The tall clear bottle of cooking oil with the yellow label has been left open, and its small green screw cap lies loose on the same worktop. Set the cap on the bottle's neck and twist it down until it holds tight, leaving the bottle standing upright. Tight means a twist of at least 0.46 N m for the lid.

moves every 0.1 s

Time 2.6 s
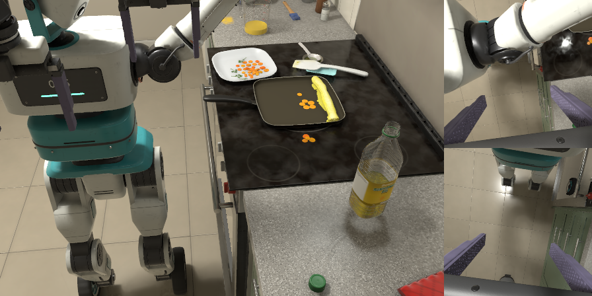C542 R413623399499600500599501511128e346586413 L468617456499600500599501510128e516584503

L500500500500500500460
R505504501500496497500e495499500 L506506494499497499460
R512509504501490492500e488501499 L515514485497493497460
R519516506501483486500e482510492 L525524474495488495500
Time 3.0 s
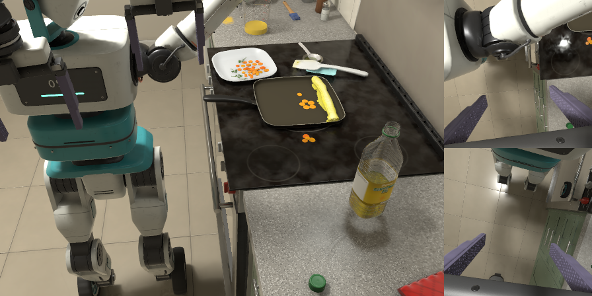C542 R415625400505600500598495518128e343586413 L471620453501600498599499516124e517585503

R526522507500478481500 L533531465493484494460
R530523508499475478500 L537535460492482494460
R531522508497475478500e481539478 L539537459491482494473
R530522508494476477500e482541480 L539536459490482494500
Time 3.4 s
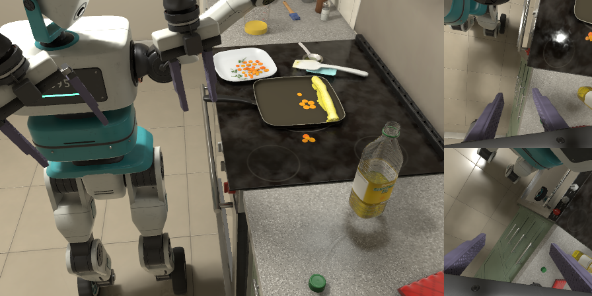C542 R429636404538592506575465556128e334599405 L489638434513598488589494544057e524592499

R529522509492476476500 L539535458489482494500
R528522509491477476500 L538535458488482494500
R528522508489479476500 L538536459488482495500
R528522508487481476500 L539536459489485496500
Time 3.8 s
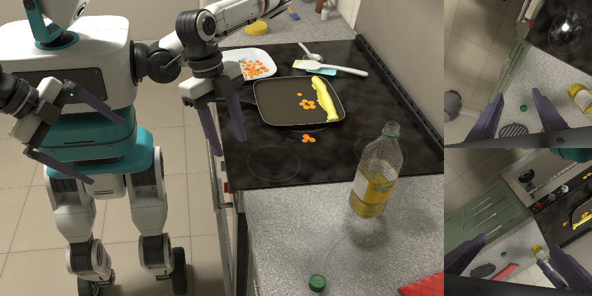C542 R442646408567574511535455582128e327619398 L507654416525594478574497568057e529599495

R528521508486482476500 L539535459491489497500
R528520508484483476500 L538535459494493498500
R528520508483485475500e495547501 L538536459
R527521508482487474500e496551505 L538536459
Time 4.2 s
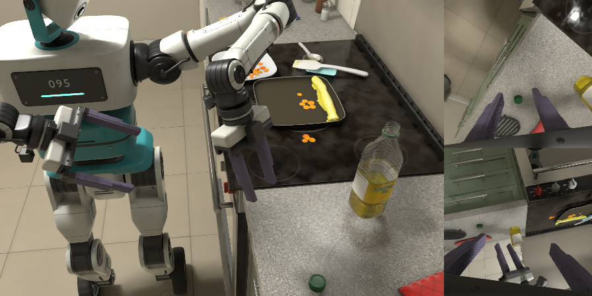C542 R455655412587547516498472596128e324641397 L523670399529592475567499574057e532603486

R525520508481489474500 L538536460
R522518507483492478500 L537536460
R518515506486495483500 L537536459
R513512504491498490500 L533531464
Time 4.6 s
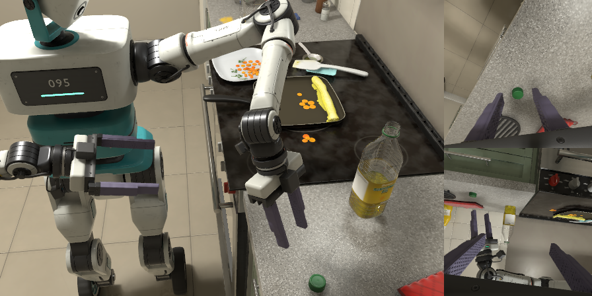C542 R464662415596523518482499598128e325661401 L540686382529592475567499574057e531604472

R510510502497500496500 L526524472
R507507502 L518516480
L512510486
L507505491
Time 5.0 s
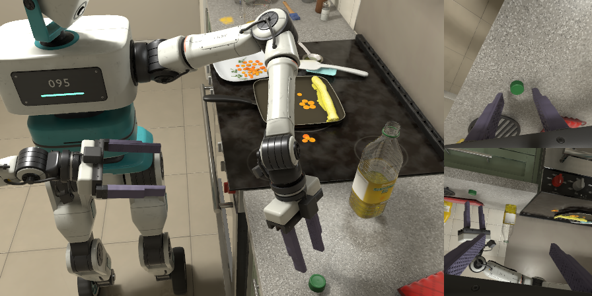C542 R466664416596522517483500598128e328665402 L547693374529592474568499574057e529606462

hold
hold
L500501500
L502507498
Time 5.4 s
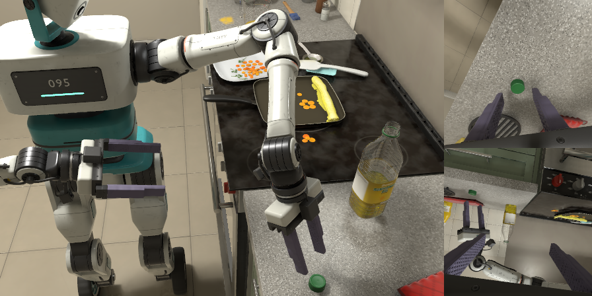C542 R466664416596522517483500598128e328665401 L547694373529592473568500574057e529606462

L505514496
L507521493
L508526493
L507523494
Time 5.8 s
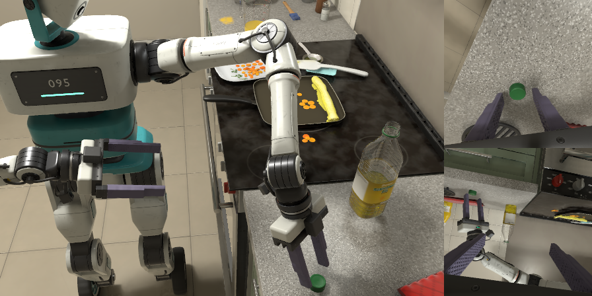C542 R466664416596522517483500598128e328665401 L551704371529592474568500574057e529609457

L505517495
L504511496
L502507497
L501503499
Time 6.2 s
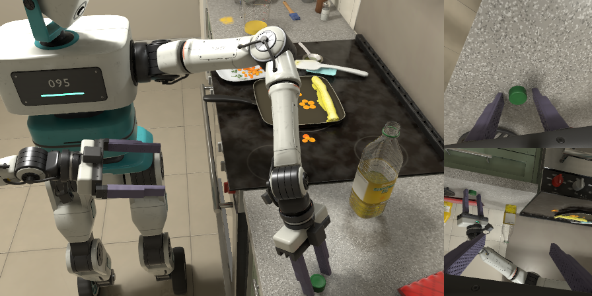C542 R466664416596522517483500598128e328665401 L552708369529592474568500574057e528612453

hold
hold
hold
L500500500500500500460
L500500500500500500460
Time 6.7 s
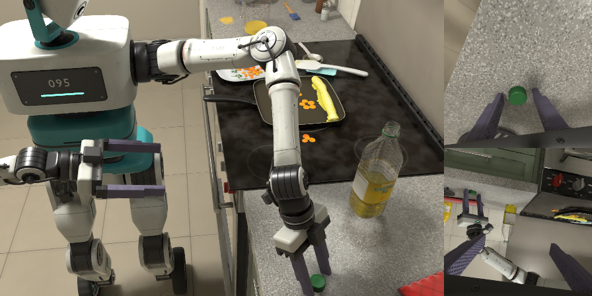C542 R466664416596522517483500598128e328665401 L552708369529592473568500574057e528612453

L500500500500500500460
L500500500500500500460
L500500500500500500490
L500500500500500500490
L500498500500500500490
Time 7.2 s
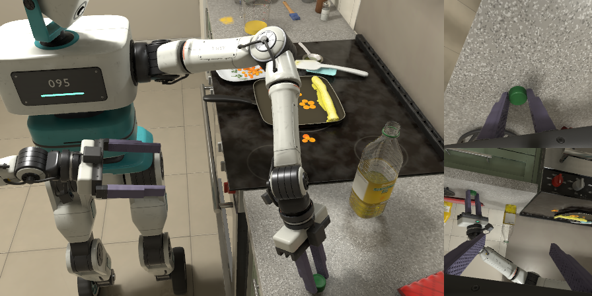C542 R466664416596522517483500598128e328665401 L552708369529592473568500574036e528612453

L498487504
L497473510
L504458517e508491530
L513450522e510495536
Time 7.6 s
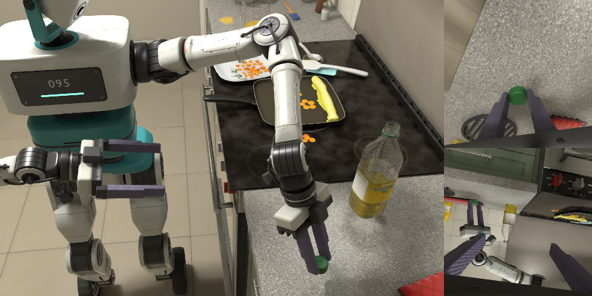C542 R466664416596522517482500598128e328665401 L553694374529592473568500573036e530609462

L519449525
L523451526
L526452527
L528453527501498500500
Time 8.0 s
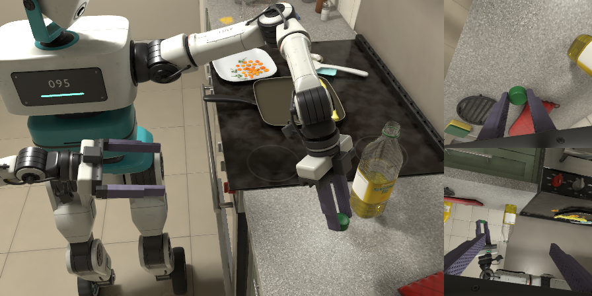C542 R466664416596522517482500598128e328665401 L563672386529592472568501573036e534609477

L529453528502489501500
L529453529503478503500
L528453529503470503500
L529453530503465502500
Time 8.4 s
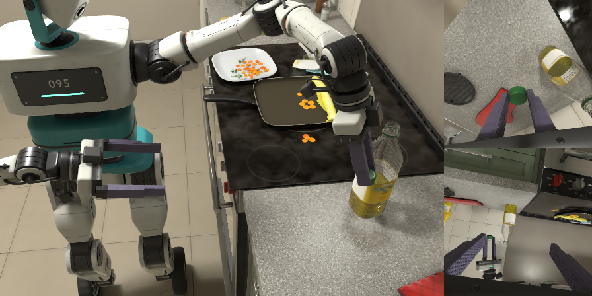C542 R466664416596522517483500598128e328665401 L576651399532594486538501593036e531602479

L529453531502464501500
L529454532501464499500
L529458538501464497500
L527466541502466495500
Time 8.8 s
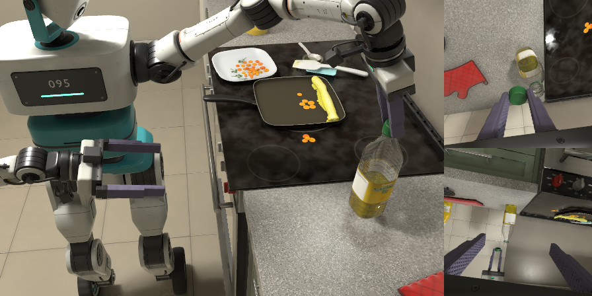C542 R466664416596522517483500598128e328665401 L588632415535593506484500599036e523592469

L519487536501475495500
L511507527501484496500
L506515516501492498500e509507514
L502514506
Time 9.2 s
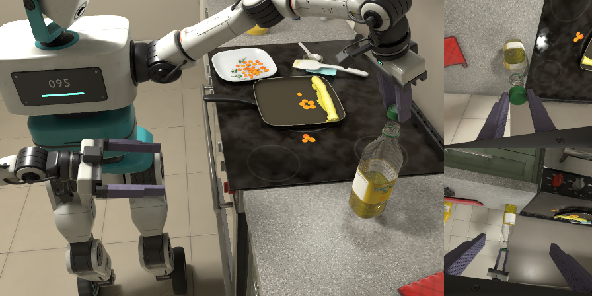C542 R466664416596522517483500598128e328665401 L593634425537592515463500593036e524593471

L500509500
hold
L499500500
hold
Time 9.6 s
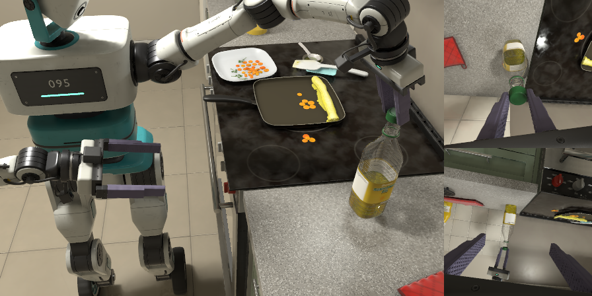C542 R466664416596522517483500598128e328665401 L592635425537592515463500593036e525594473

L500501500
L501505500
L502508501
L502508501
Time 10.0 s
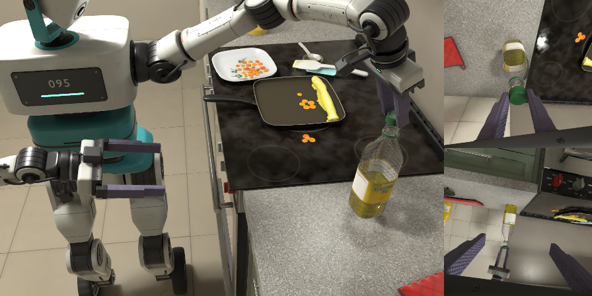C542 R466664416596522517483500598128e328665401 L593637425537592515463500593036e526594473

L501508500
L500508500
L500508500
L500510500
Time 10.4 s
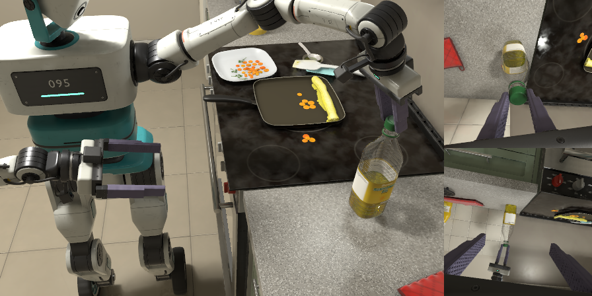C542 R466664416596522517483500598128e328665401 L593641425537592515463500593036e527596475

L500510500
L500506500
hold
L501503500500500501500
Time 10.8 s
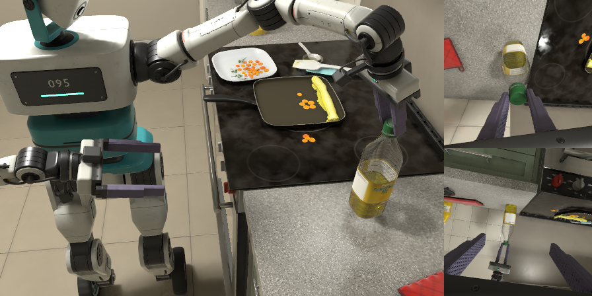C542 R466664416596522517483500598128e328665401 L593643425537592515463500593036e528597476

hold
L500503500
L500503500500502500500
L500504500500510500500
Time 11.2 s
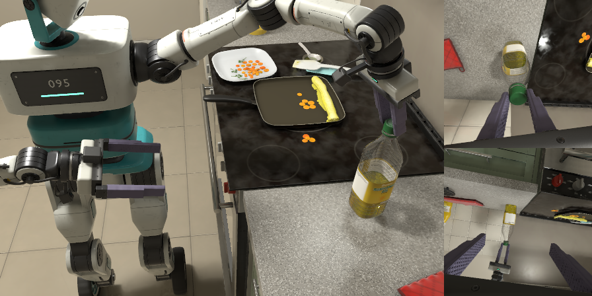C542 R466664416596522517483500598128e328665401 L593643425538592514466500594036e528597476

R503500500 L501504500500520501500
R515502500500501500500 L501504501500532501500
R528504501500503500500 L501505500500541501500
R533505502500504500500 L501505500501545501500
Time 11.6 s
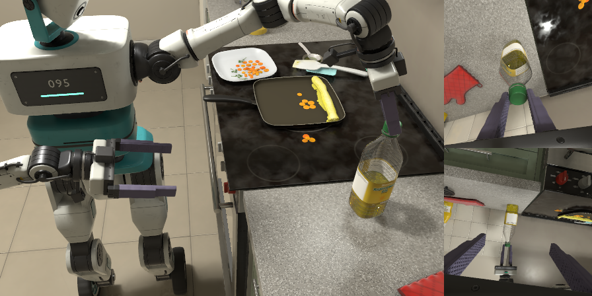C542 R474665416597522515485500599128e334666401 L593643425539592493518500598036e531603490

R532505501500504500500 L501505499501545500500
R525505501 L500505499501536500500e508527515
R516503501 L500504499501526500500e505519507
R507502500500501500500 L500504499501514501500
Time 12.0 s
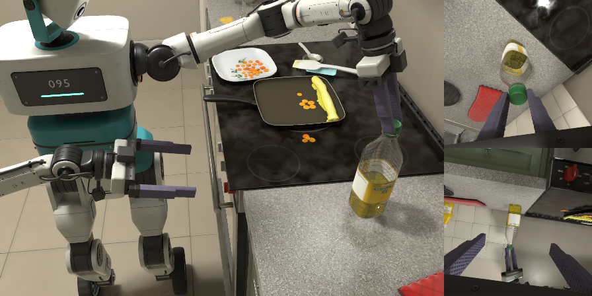C542 R484667417597522512488500599128e345669402 L593643425532591475562500579036e535613498

L501504500
R501500500 L500504500501501500500
R501500500
hold
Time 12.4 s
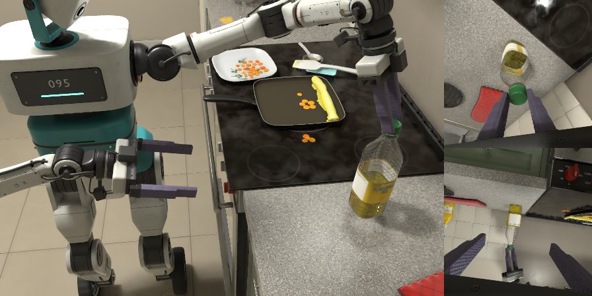C542 R484667417597522511488500599128e345670402 L593643425531591475563500578036e535614498

L501503501
L501497501
L499488500
L487475499
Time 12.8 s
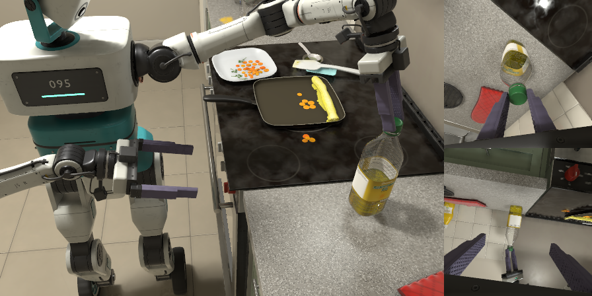C542 R484667417597522511488500599128e345670402 L592640425531592476563499578036e534612497

L472469499
L457479499
L447493499
L444500497e496500516
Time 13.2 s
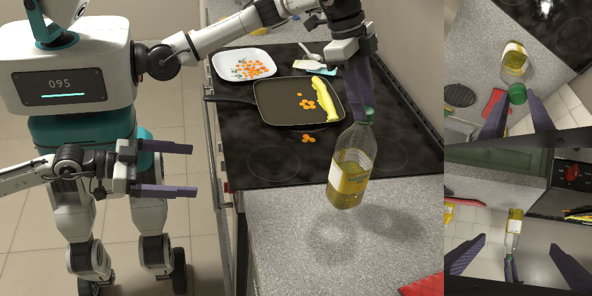C542 R484667417597522511488500599128e345670402 L573633423532591475563499578036e532608502

L443501497e494493513
L442501497e494491510
R501500500 L442501497
R507502500 L443502497
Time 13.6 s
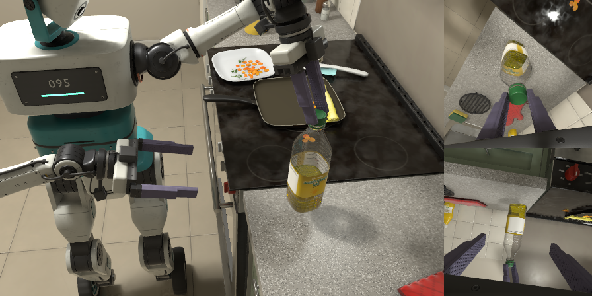C542 R485667417597522511488500599128e346669402 L547634422532592476563499578036e530605506

R515503502 L443502497
R523505503 L443501497
R529507504 L442500497
R531507504 L442500497
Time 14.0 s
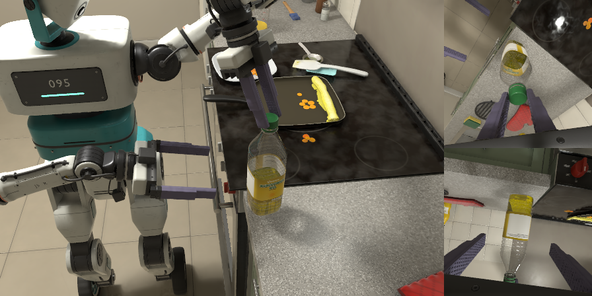C542 R496670418597522512488500599128e355670404 L522635421532592476562498578036e525596505

R530507503 L444501497
R525506503 L451501497
R519504502 L461501497
R513503501 L473500498e493490492
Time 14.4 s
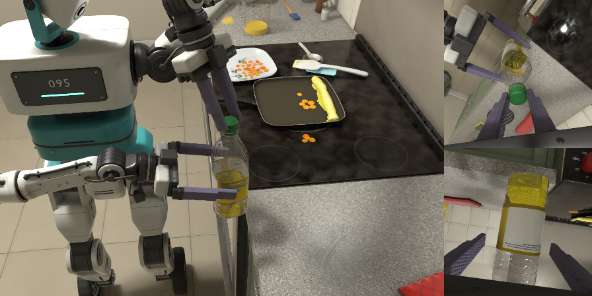C542 R506672420597522512488500599128e366669406 L503637419532592476563499578036e518585501

R508502501 L483499499e496495495
L492498499
R501500500 L497498499
hold
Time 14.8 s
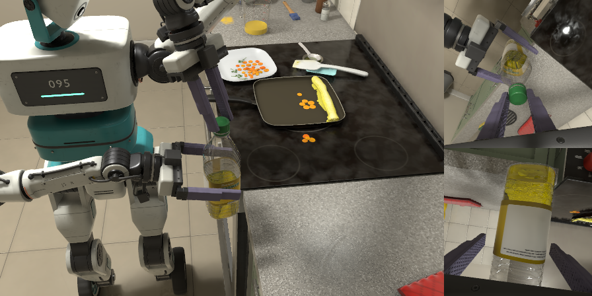C542 R508672420597522511488500599128e368669407 L500637419531592476563499578036e517584499

hold
R499499500500500500460
R499499500500500500460
R500500500500500500460
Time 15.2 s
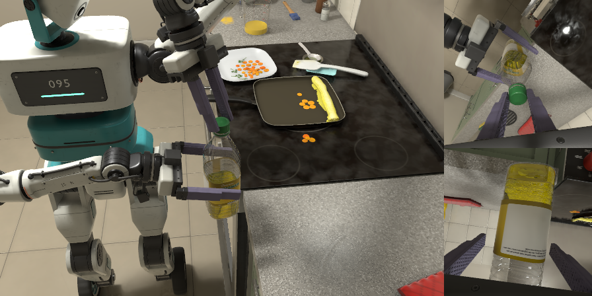C542 R508672420597522511488500599128e368669407 L500637419531592476563499578036e517584499

hold
hold
R499500500500500500460
R499500500500500500460
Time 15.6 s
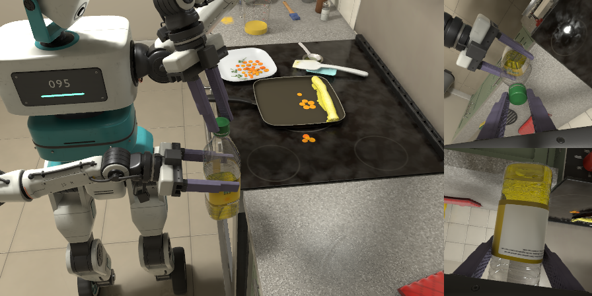C542 R508672420597522512488500599079e368669407 L500636419531592475563500578036e517584499

R500500500500500500490
R500499500500500500490
R500499499500500500490
R500499499500500500490
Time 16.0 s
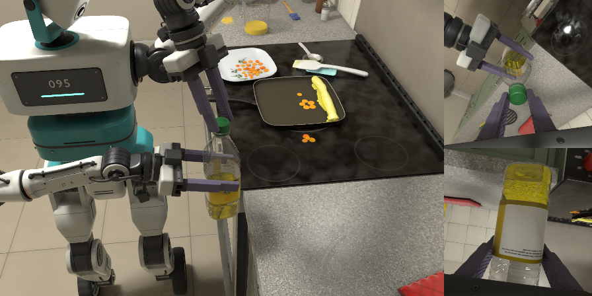C542 R508672420597522511488500599078e368669407 L500636419531592475563500578036e517584499

hold
R499500500
hold
hold
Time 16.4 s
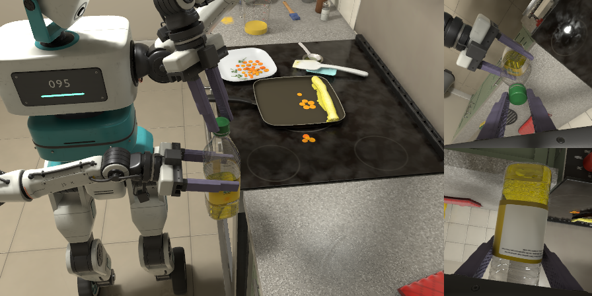C542 R508672420597522511488500599078e368669407 L500636419531592475563500578036e517584499

hold
hold
L500500501501500500521
hold
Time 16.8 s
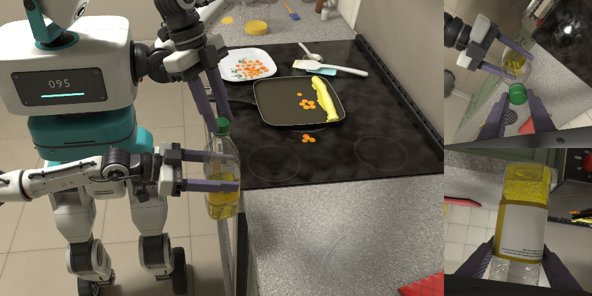C542 R508673420597522511488500599078e368669407 L500637419530592475563501578036e517584499

hold
hold
hold
hold
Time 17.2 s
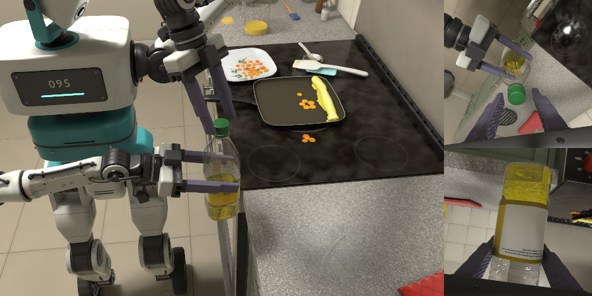C542 R507673420597522511488500599078e368669407 L500636419531592475563500578057e517584499

hold
hold
L500500500498491503500
L500500500494475508500
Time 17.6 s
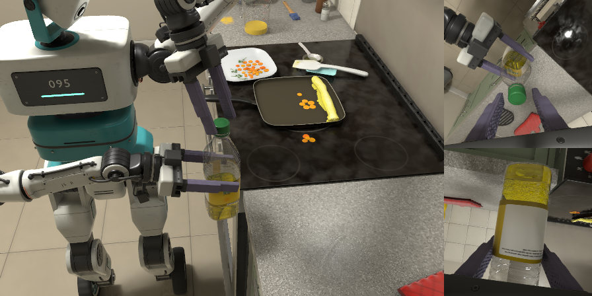C542 R508673420597522511488500599078e368669407 L500637419530592476554504584057e517583499

L500501500491463512500e495495501
L500500500490456515500e499498498
L500501500491452515500e503501495
L500501500491451514500
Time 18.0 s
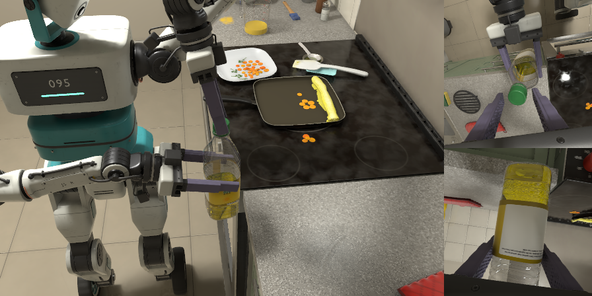C542 R508673420597522511488500599078e368669407 L500637419524595482485522596057e516582498

L499501500492451514500e500500497
L499500500493451513500e501501496
L500501500494450512500e502501495
L500500500495450511500e502500495
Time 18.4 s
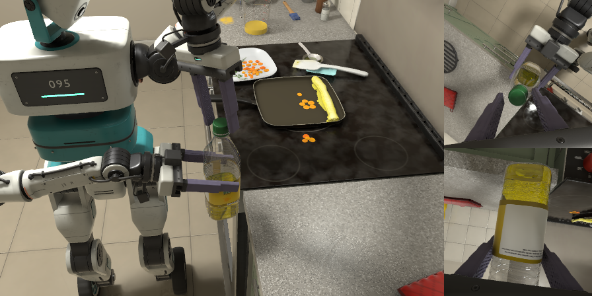C542 R508672420597522511488500599078e368669407 L500637419517598488419521555057e515582497

L499500500496450510500e500499496
L499501500497449510500e501500495
L500501500498449509500e499498496
L500501500499449508500e500499496
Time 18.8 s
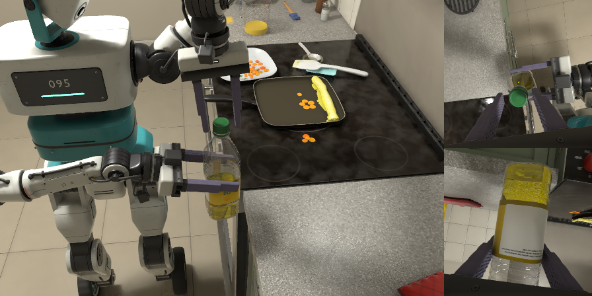C542 R508673420597522511488500599078e368669407 L500638419509599494402508480057e515581495

L499500501500449507500e500499495
L500500501501449507500e498498496
R500499500 L500500500501454505500e499499496
L499500500502462504500e500500496
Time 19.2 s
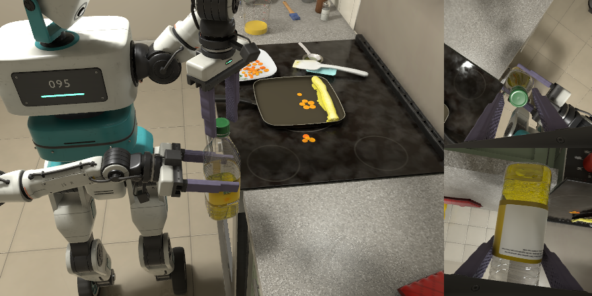C542 R508673420597522511488500599078e368669407 L500638419502600500440501420057e515581493

L499500500501474503500
L500500500501489501500
hold
hold
